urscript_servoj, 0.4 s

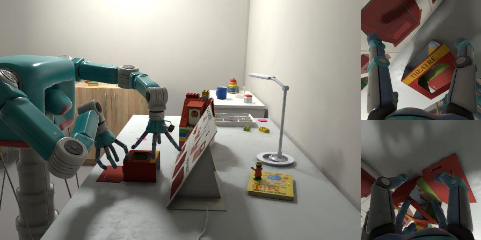R joints 50 27 -63 128 -148 111 170, 360 -87 76, 41 0 -91, -13 99 -6, 72, tips 0 -43 123, 42 0 123, 0 43 123, -42 0 123. L joints 90 10 -80 57 -90 82 -28, 508 -31 109, 0 0 -100, -3 -100 0, 126, tips 0 82 117, 91 0 113, 0 -85 115, -91 0 113. Torso joints 393. Base. Camera 645 -1297 538, -4 97 -23, 100 4 2
servoj([0.8646, 0.4748, -1.1024, 2.2341, -2.5746, 1.9308, 2.9725]) # right
rq_move(109) # right
set_thumb([0.000, -0.043, 0.123]) # right
set_index([0.042, 0.000, 0.123]) # right
set_middle([0.000, 0.043, 0.123]) # right
set_ring([-0.042, 0.000, 0.123]) # right
servoj([1.5784, 0.1806, -1.3964, 0.9922, -1.5633, 1.4363, -0.4858]) # left
rq_move(0) # left
set_thumb([0.000, 0.082, 0.117]) # left
set_index([0.091, 0.000, 0.113]) # left
set_middle([0.000, -0.085, 0.115]) # left
set_ring([-0.091, 0.000, 0.113]) # left
set_torso([0.393])
set_base([0.000, 0.000, 0.0000])

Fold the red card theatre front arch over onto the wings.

servoj([0.8642, 0.4746, -1.1021, 2.2316, -2.5719, 1.9296, 2.9712]) # right
set_middle([0.000, 0.042, 0.123]) # right
set_ring([-0.040, 0.000, 0.123]) # right
servoj([1.5662, 0.1766, -1.4036, 0.9931, -1.5705, 1.4243, -0.4826]) # left
set_thumb([0.000, 0.082, 0.118]) # left
set_index([0.093, 0.000, 0.110]) # left
set_middle([0.000, -0.082, 0.117]) # left
set_ring([-0.093, 0.000, 0.110]) # left
set_base([0.000, 0.000, 0.0001])
